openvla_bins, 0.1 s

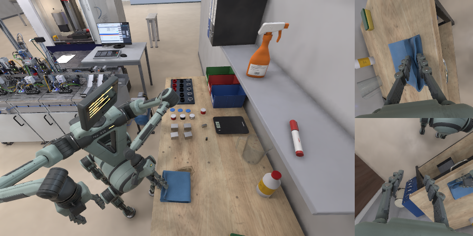R -315 347 583, 4 72 69, 74 -48 47, 58. L -72 342 794, 61 74 29, -77 46 44, 18. Camera 826, -4 -73 -69

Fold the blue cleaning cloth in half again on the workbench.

128 128 128 128 128 128 129 122 127 127 128 128 128 47
